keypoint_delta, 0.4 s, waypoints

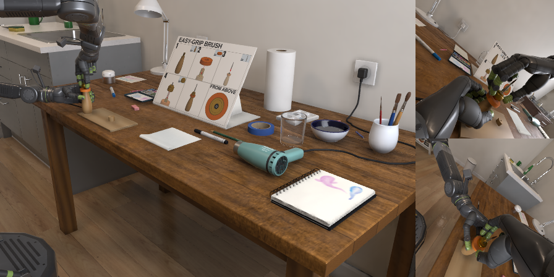R -456 356 1426, -1 100 -1, -54 0 84, 34, tips 15 23 124, 24 72 126, 6 71 125, -10 41 66, -21 39 60. L -455 402 1429, 80 9 -59, -59 6 -80, 20, tips 16 -26 124, 21 -60 126, 4 -62 125, -12 -65 121, -28 -61 109. Base. Camera 476, 0 37 93, 100 0 0

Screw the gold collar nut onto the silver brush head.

R502501502526501529471499467t500500500m500500500r500500499l500500500 L500501500509499511491500488t501472490i499515494m501511496r500502499l500500500
